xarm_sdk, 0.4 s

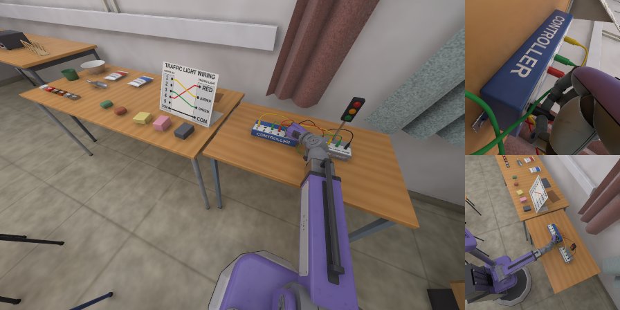R 762 143 65, 92 -12 -38, 12 99 -3, 0, tips 18 37 104, 19 58 104, 7 33 70, -8 28 64, -17 31 56. Base. Head 23 49. Camera 28 202 610, 61 26 -75, 39 -92 0
arm.set_servo_cartesian([762.3, 142.9, 64.7, -176.1, 67.4, 176.8])
arm.set_gripper_position(0)
arm.move_thumb(17.7, 36.5, 103.9)
arm.move_index(19.2, 57.7, 103.7)
arm.move_middle(7.0, 32.7, 70.4)
arm.move_ring(-7.8, 28.5, 64.3)
arm.move_little(-16.9, 30.6, 56.2)
base.move(0.0, 0.0, 0.0)
head.move(23.0, 48.6)

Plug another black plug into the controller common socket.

arm.set_servo_cartesian([762.6, 143.2, 68.6, -175.9, 67.5, 177.0])
arm.set_gripper_position(4)
arm.move_thumb(18.8, 49.6, 95.4)
arm.move_index(22.0, 43.5, 94.3)
arm.move_middle(7.0, 32.8, 70.4)
arm.move_ring(-7.9, 28.6, 63.1)
arm.move_little(-16.5, 30.6, 56.6)
base.move(0.0, 0.1, 0.0)
head.move(22.9, 48.6)
